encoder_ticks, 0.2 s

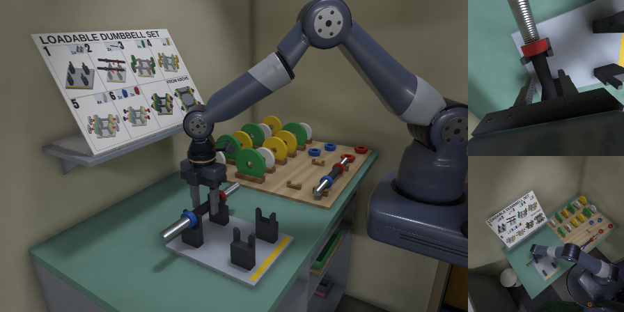R joints -34 57 65 0 58 124, 516 306 90, 1 1 -100, -100 0 -1, 50. Torso joints 551. Base. Camera 29 863 517, 53 -76 -37, -83 -56 -3
1661,2699,2787,2048,2708,3462,50,551,0,0,2048

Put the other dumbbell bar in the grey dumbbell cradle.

1665,2670,2792,2048,2734,3458,50,551,0,0,2048
